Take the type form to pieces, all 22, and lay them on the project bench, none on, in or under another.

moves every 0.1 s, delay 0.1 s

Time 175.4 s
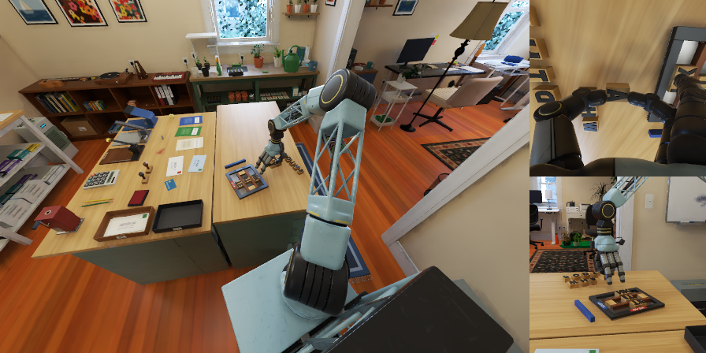C548 R512698458495600497413494452032t500471658i530601673m500526660r470600674e555558377

R528506510
R521509507
R511512504
R504513502
R500514500
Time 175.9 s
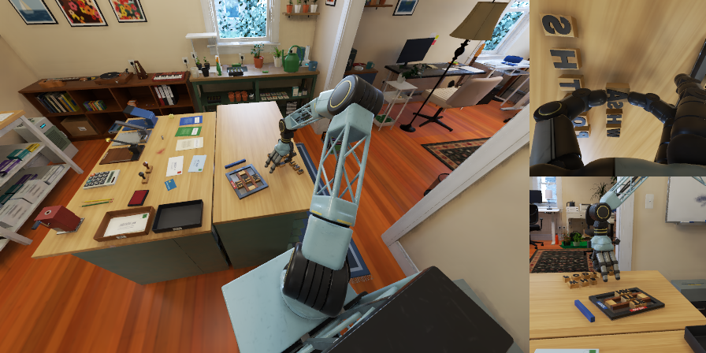C548 R526702462495600497412494452032t500471658i530601673m500526660r470600674e562562378

R499513499
R499510499
R499507500
R500504500
R500503500
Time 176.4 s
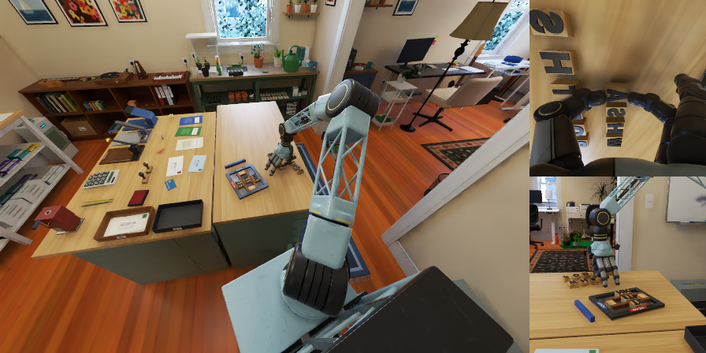C548 R526707462495600497412494452032t500471658i530601673m500526660r470600674e561565380

hold
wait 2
Rt500502499m500496498
Rt500501500m500499500
Rt500499500m500501500
hold
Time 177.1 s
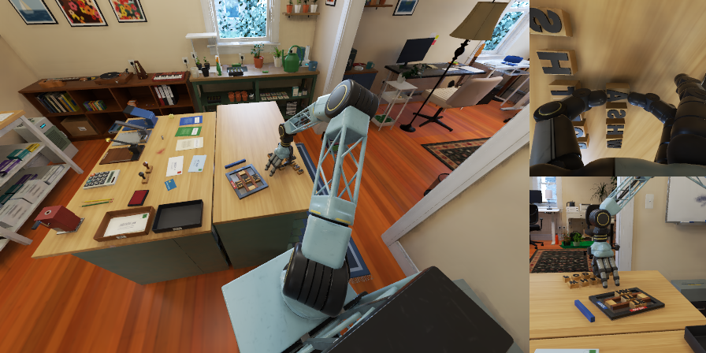C548 R526708462495600497412494452033t500471658i530601673m500527660r470600674e561565381

Rt500498500m500502500
Rt500498500m500502500
Rt500497500i500503498m500503500r500503498
Rt500498500i500513492r500513492
Ri500518488r500516490
Ri500518488r500518488
Ri500511492r500512491
Ri500507495r500508493
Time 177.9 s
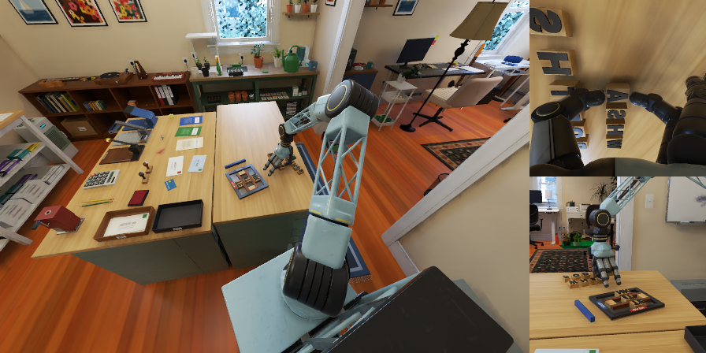C548 R526708462495600497412494452038t500468657i530617663m500530660r470616664e561565381

Ri500503497
Rr500505496
Ri500502498r500505496
Ri500503497
Ri500503497r500503497
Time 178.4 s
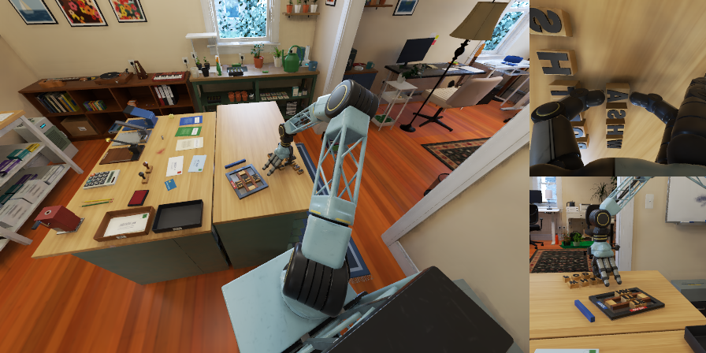C548 R526708462495600497412494452039t500468658i530621661m500530660r470622660e561565381

Ri500505496
R500498500i500503497
R500494500
R500489500i500504496
R500486499i500503497
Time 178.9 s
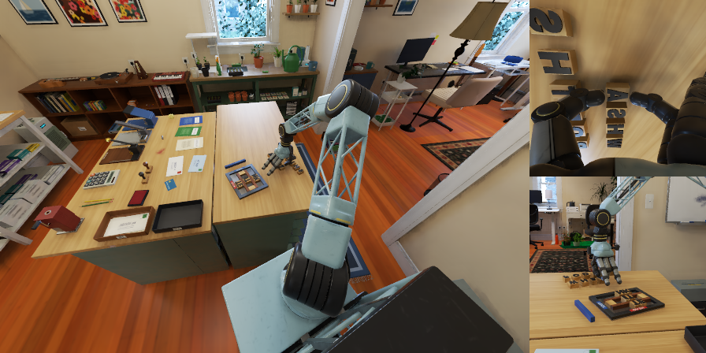C548 R526707462495600497412494452039t500468658i530621661m500530660r470624657e561565380

R497485497
R491486494
R483489489i500503497
R476493484
R471495479i500503497
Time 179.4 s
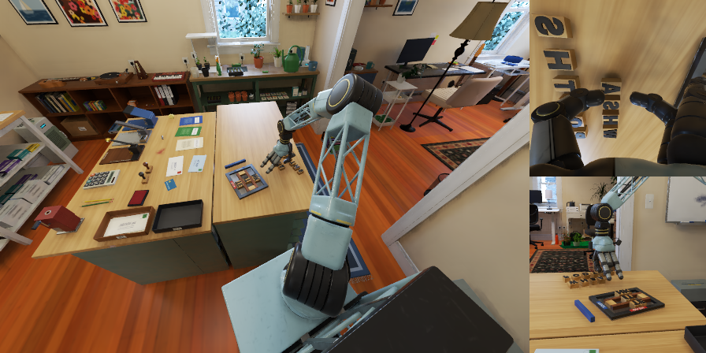C548 R522701460495600497412494452039t500468658i530619662m500530660r470625657e560560377

R466497475i500506494
R463498474
R461500473
R461499473
R461499472
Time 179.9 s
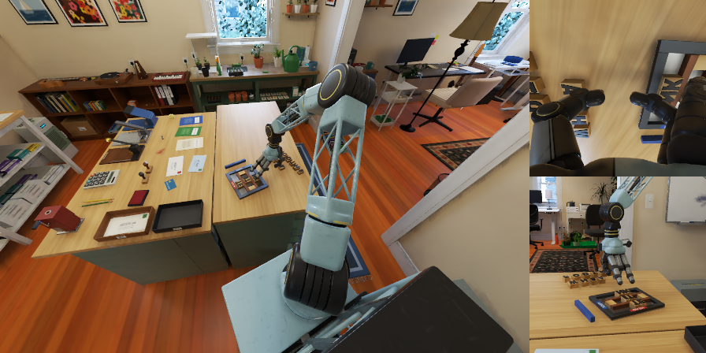C548 R505700448495600498412495452039t500468658i530619662m500530660r470625657e550552375

R463500473
R467502476e484494498
R474505481
R480507485
R487509491
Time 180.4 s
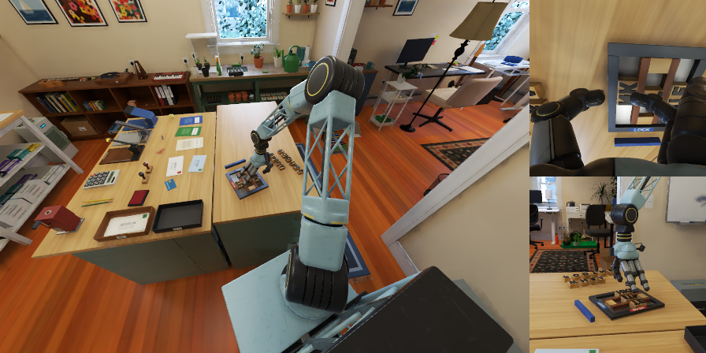C548 R488700436495600497412495452039t500468658i530619662m500530660r470625657e540548374

R493511495
R499511499
R501510500
R500508500
R500507500
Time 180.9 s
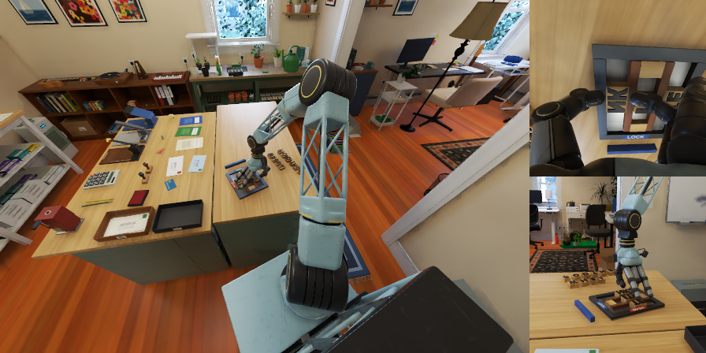C548 R484705434495600497412494452039t500468658i530619662m500530660r470625657e537551376

R500504500
hold
hold
Rt500502501m500498500
Rt500505501m500495500
Rt500505500m500495500
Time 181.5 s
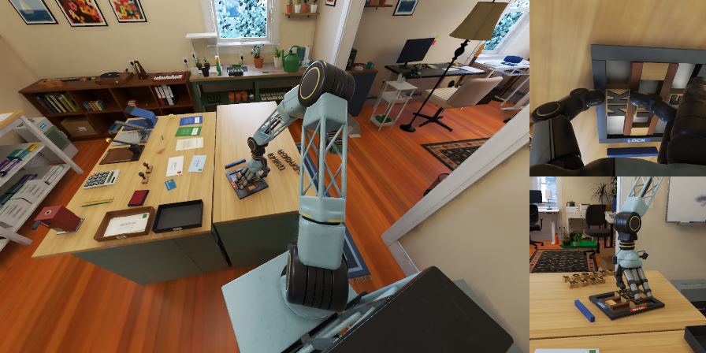C548 R484707434495600497412494452037t500468658i530619662m500529660r470625657e537552377

Rt500505500m500495500
Rt500499499m500498499
Rt500501499i500504497m500495498r500496503
Rt500501498i500499501m500494497r500493506
Rt500503499i500496503r500493506
Ri500493505r500492506
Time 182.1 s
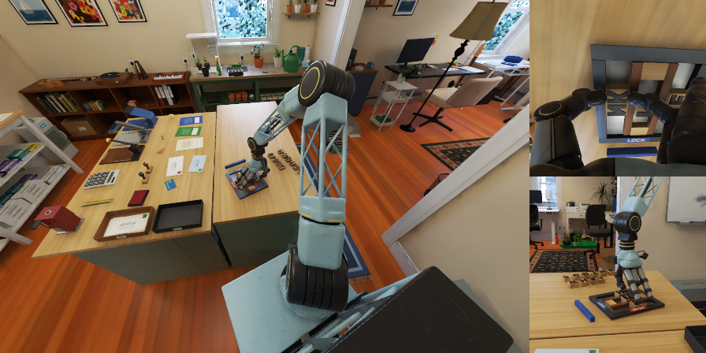C548 R484707433495600497412494452032t500471658i530620661m500526660r470621660e537552377

Ri500494505r500492506
Ri500493505r500492506
Ri500493505r500492505
Ri500496503r500492505
R500499500i500497501r500492505
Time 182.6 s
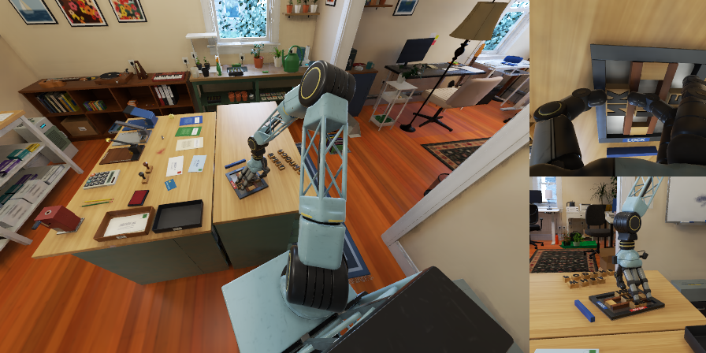C548 R484707434494600497412494452032t500471658i530610669m500526660r470616664e538552377

R500497500i500499500r500492505
R500494500
R500491500i500496502r500492505
R500489500i500495503r500493504
R500489500i500494503r500494504
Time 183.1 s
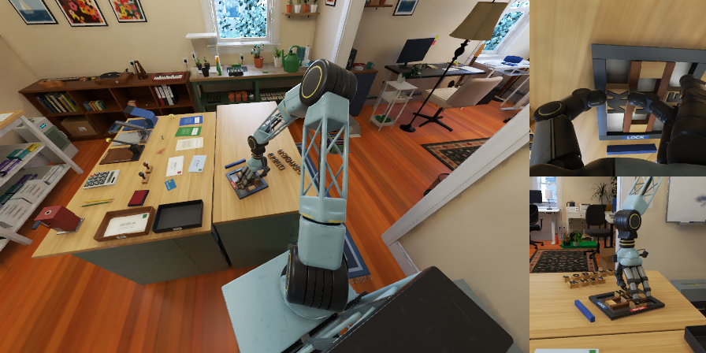C548 R484705434494600497412494452032t500471658i530607670m500526660r470607669e538550375

R500489499i500496502r500495503
R500492500
R500495500
hold
hold
